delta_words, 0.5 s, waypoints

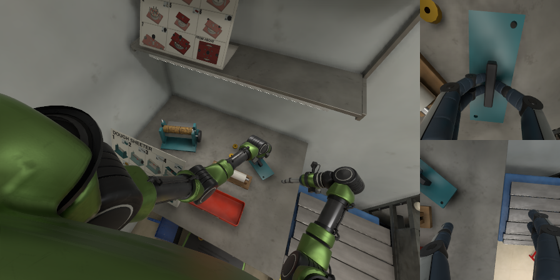R 425 805 261, 7 98 16, 96 -3 -27, 126, tips 0 -75 146, 12 74 147, -12 74 147. L 271 903 442, 0 100 0, 88 0 47, 10, tips 0 14 144, 12 -13 146, -12 -13 146. Base. Head 26 57. Camera 1808, 0 84 54, 100 0 0

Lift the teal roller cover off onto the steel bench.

R right 0 L down 9 close 10t500478490i500522489m500520490 B500500500 E499500
